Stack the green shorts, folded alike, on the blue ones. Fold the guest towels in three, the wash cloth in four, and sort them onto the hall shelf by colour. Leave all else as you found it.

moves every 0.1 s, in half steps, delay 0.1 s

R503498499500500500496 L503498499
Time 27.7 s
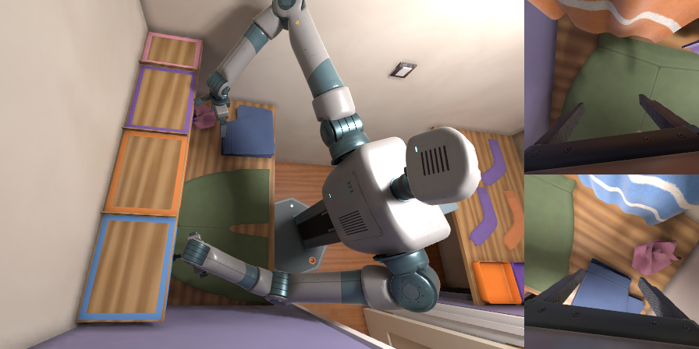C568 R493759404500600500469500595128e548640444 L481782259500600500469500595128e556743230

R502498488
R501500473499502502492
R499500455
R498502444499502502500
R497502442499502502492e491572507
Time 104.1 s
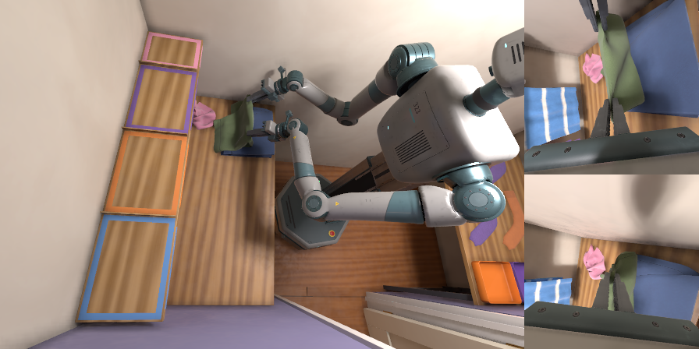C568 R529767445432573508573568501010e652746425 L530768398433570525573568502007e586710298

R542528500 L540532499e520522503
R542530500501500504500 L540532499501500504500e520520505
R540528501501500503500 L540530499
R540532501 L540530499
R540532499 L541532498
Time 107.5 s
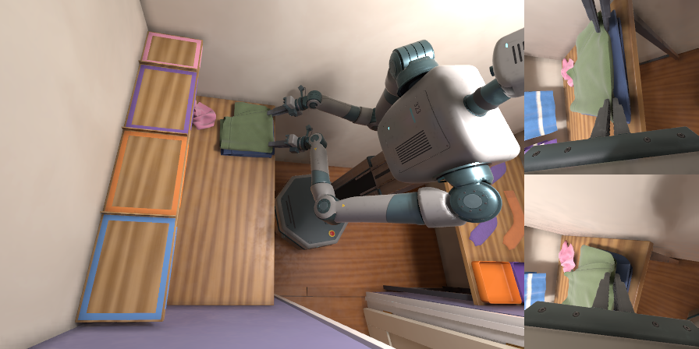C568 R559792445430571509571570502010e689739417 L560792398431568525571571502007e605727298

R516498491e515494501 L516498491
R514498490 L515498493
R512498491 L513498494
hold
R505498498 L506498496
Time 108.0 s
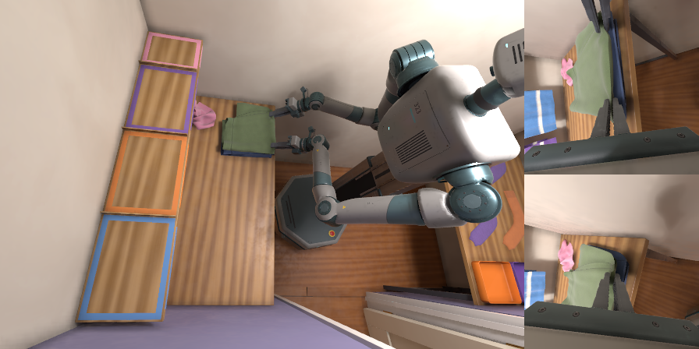C568 R562792444430571509571570502010e692738416 L563792397431568525571571502007e606728297

hold
hold
hold
R501496498500500500506 L503496499500500500514
R500494500500500500514 L501494498500500500508
R498494499499500502504 L498492499
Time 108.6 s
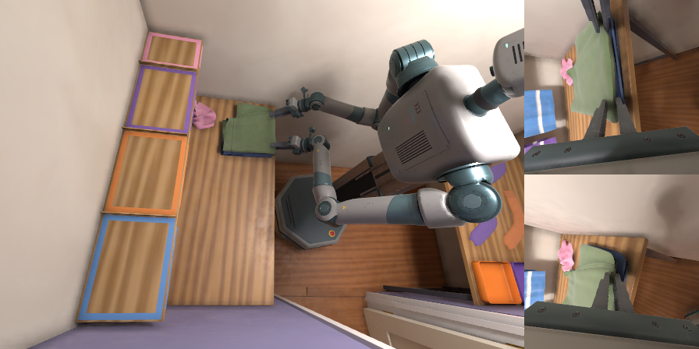C568 R563792443430571509571570502011e692738416 L564792396431568525571571502021e606728297

R496494499499500502497 L496494499500500500507
R496494499500500500507 L496494501
R496492499500500500513 L496494501500500500514
L494492498
R499494497
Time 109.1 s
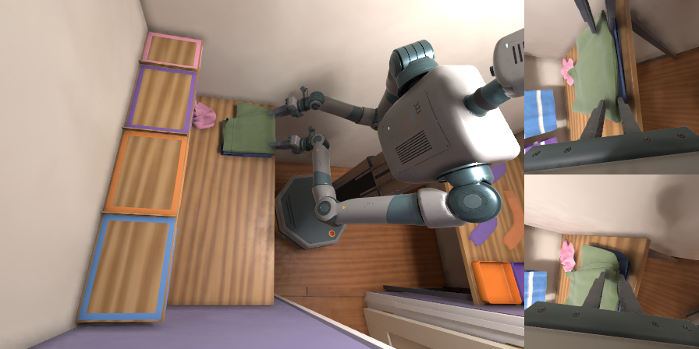C568 R561791443430571508571570502030e691738416 L562791397431568525571570502029e606728297

R504496499 L505496498
R513496500 L513498500
R523498500 L523498500e503504503
R530498498 L530496500e505504504
R535496497 L532494499
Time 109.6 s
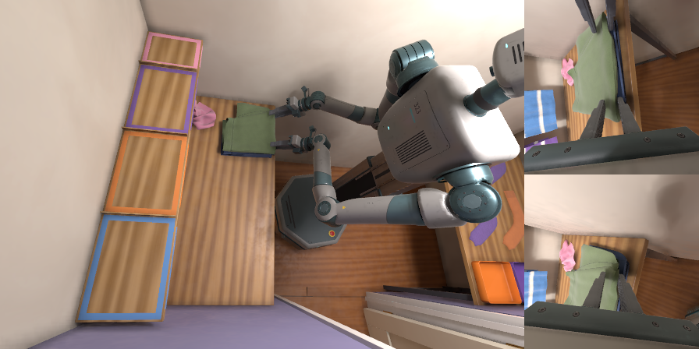C568 R563791444430571508571570501030e693738416 L564790397431568525571570502029e606728297

R533494497 L533494497
R531494496 L531494496
R525494496500500500505 L529494497500498500505
R525490496 L527490497
R525484496 L524486498
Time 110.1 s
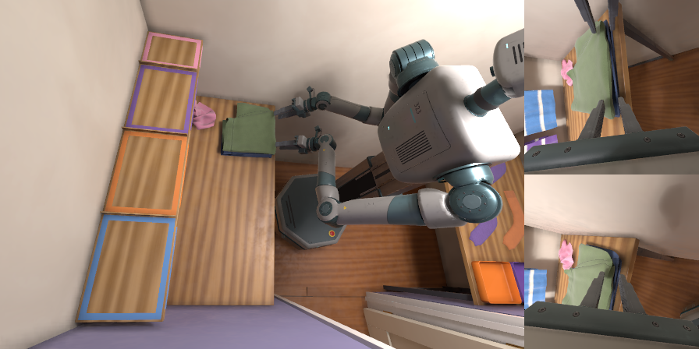C568 R570790443430571509571570501035e699735415 L571789396431568525571570502034e608729296

R523476495 L522480497
R521474495 L522474499
R521470495 L522470499
R519468494500500500503 L519468500
R517468495 L515472499500500500503e492496504
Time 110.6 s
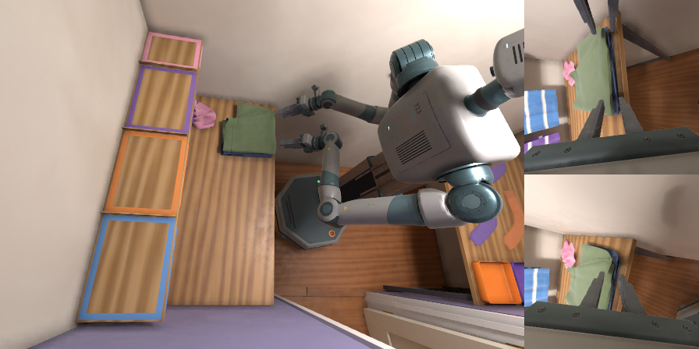C568 R575785442430571508571570501036e704732415 L576784396431568524571570502034e609730296

R512476496500500500496 L511476500
R507484498
L503492499500500500496
hold
L503498499
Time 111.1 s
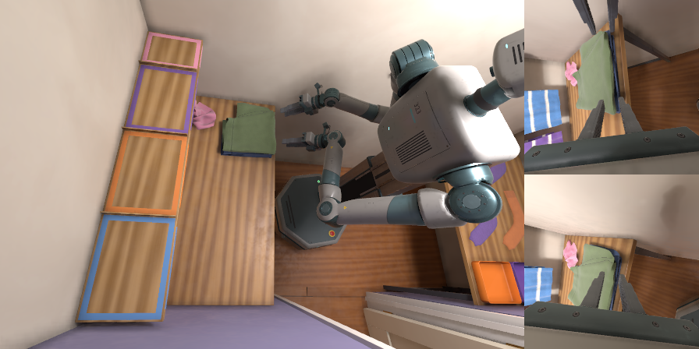C568 R577781442430571508571570501034e706731415 L577781396431569524571570502033e608730297

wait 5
L501500498
L500500500
hold
hold
hold
hold
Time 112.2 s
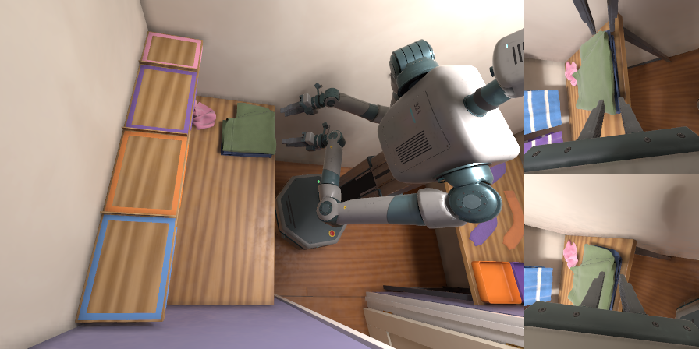C568 R577781442430571508571570501034e706731415 L577781397431569524571570502033e608730297

L503500497
L500504494501500498500
L500508489501498492500
L496512486501498485500e508506484
L494516481502496482500e512510479
L493522476504496478500e516512472
L491524471505494474500e516512466
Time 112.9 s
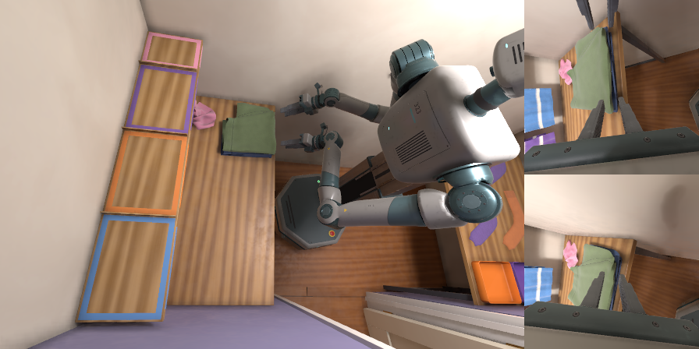C568 R577781442430571508571570501034e706731415 L576783395435573524575566503033e609731294

L489524466509494469500e520512461
L487522464511494468500e522514455
L483520458514492467500e524514449
L480516455518490466500e528516446
L472508452525490466500e531514441
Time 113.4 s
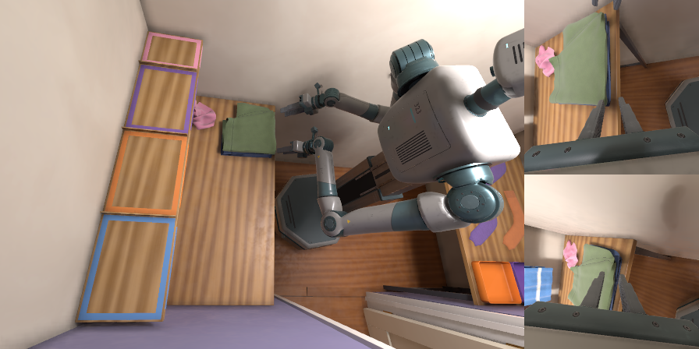C568 R577781442430571508571570501034e706731415 L574788388452584526588547510033e614734285

L468500446528488468500e535514436
L458490439532486471500e539510433
L450480431536484477500e542510430
L441468422538484482500e543506426
L431458412541482487500e546504425
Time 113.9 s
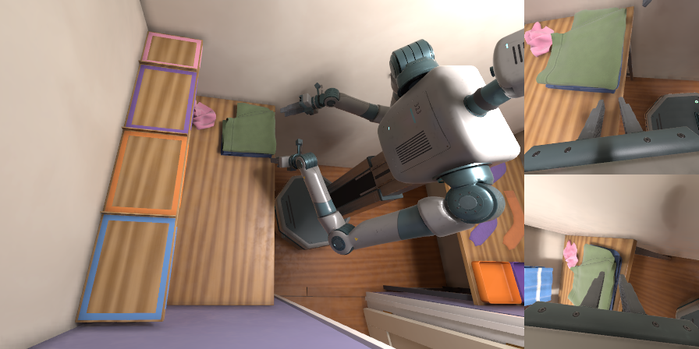C568 R577781442430571508571570501034e706731415 L565789375473586542595517527033e622736271

L423448401541478491500e545502427
L418440388541476498500e549500428
L414430378539474503500e549496428
L413422368537474509500e548492430
L416418360534472512500e547490434
